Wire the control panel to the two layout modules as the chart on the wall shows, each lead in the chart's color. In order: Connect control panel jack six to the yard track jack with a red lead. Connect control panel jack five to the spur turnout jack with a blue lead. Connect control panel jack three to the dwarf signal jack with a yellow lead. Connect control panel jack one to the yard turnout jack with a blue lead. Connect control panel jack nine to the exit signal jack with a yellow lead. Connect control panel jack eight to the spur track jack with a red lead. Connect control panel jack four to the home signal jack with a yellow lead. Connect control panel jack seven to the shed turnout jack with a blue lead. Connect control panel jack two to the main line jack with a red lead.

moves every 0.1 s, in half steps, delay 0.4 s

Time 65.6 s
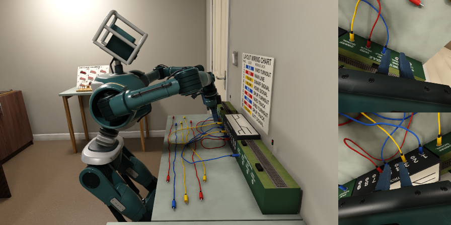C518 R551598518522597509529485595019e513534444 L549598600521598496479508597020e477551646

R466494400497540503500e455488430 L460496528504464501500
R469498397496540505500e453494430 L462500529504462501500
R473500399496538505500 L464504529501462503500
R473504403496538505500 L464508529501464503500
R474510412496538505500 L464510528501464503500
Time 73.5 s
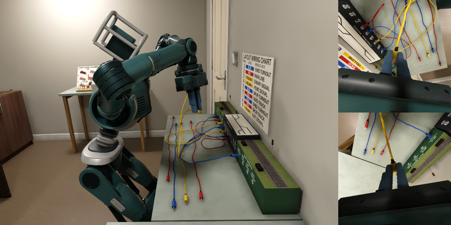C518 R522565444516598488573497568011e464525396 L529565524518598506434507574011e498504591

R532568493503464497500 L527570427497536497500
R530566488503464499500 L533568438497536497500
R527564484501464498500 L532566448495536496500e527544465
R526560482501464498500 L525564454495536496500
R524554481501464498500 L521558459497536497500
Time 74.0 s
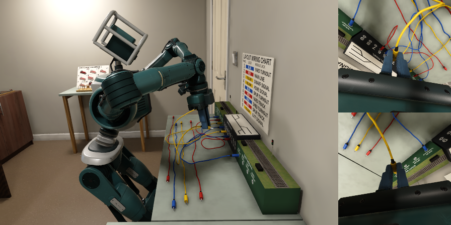C518 R531582445519598494550495587011e468533393 L533582502521598499458510590011e509513574

R522552480501464498500e496520494 L520554467497536497500
R521550478501470498500e499516496 L522552474497530497500
R523550477501478498500 L521554478499520497500
R525554477501488498500 L522556480498512499500
R528558481500496500500e518528502 L524560485
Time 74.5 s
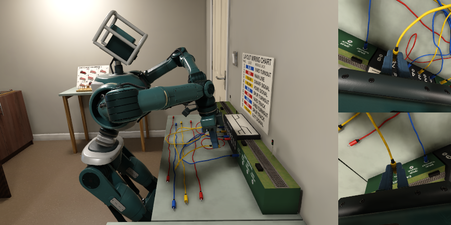C518 R538598440521598502518494598011e468540391 L540598489521597489490513599011e515526566

R532550488 L529550489
R536540496 L532540493
R537528498 L536528496
R536520500 L536518496
R532510499 L533510497
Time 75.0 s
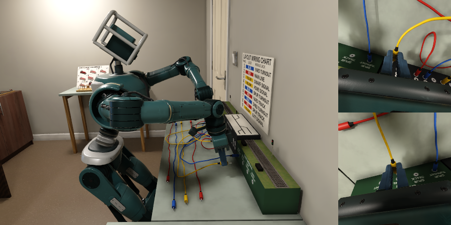C518 R545613434521598506504493600011e472546391 L546613484520597485504515599011e519537561

R528504499 L527504497
R520502499 L520502499
R513502500 L513500498
L507500498
hold
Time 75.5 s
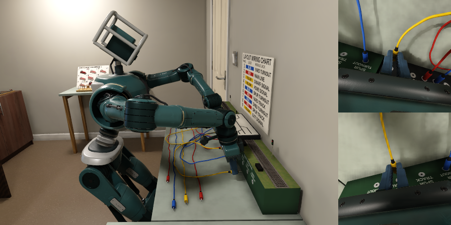C518 R554619434521598506504493600011e480547395 L555619483520597485504515599011e520543558

hold
hold
R502500501 L504498501
R504500501 L506496502
R504502501
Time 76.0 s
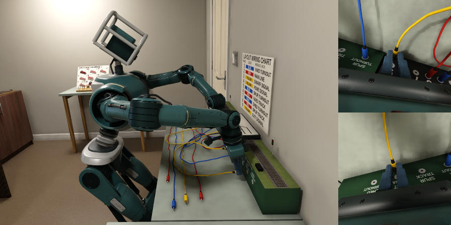C518 R557619434521598506504493600011e481547396 L558619482520597485504515599011e520544558

L502498501
R500500500
hold
L501500498
R501498498
R503498499
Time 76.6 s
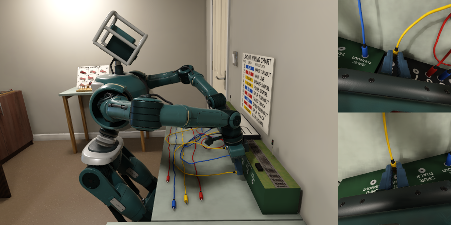C518 R557619434521598506504493600011e482547396 L559619483520597485504515599011e520544558

L501500498
hold
hold
hold
hold
L502502501
